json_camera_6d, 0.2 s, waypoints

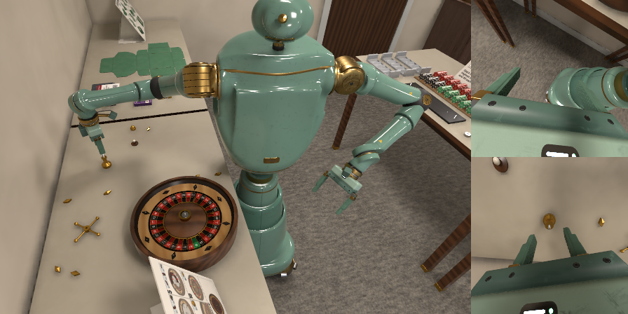R -543 -42 1197, -3 73 68, 56 58 -60, 54. L 336 158 1101, -56 78 27, -53 -59 60, 110. Base. Camera 1754, 3 -73 -68
{"right": {"position": [-0.543, -0.042, 1.197], "rotation": [0.830, -0.365, 0.422, 0.558, 0.578, -0.596], "gripper": 0.054}, "left": {"position": [0.336, 0.158, 1.101], "rotation": [-0.632, -0.197, -0.750, -0.532, -0.593, 0.604], "gripper": 0.110}, "base": [0.000, 0.000, 0.000]}

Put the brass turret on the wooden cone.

{"right": {"position": [-0.544, -0.021, 1.218], "rotation": [0.830, -0.365, 0.421, 0.557, 0.579, -0.595], "gripper": 0.054}, "left": {"position": [0.336, 0.158, 1.101], "rotation": [-0.632, -0.196, -0.750, -0.532, -0.594, 0.604], "gripper": 0.110}, "base": [0.000, 0.000, 0.000]}
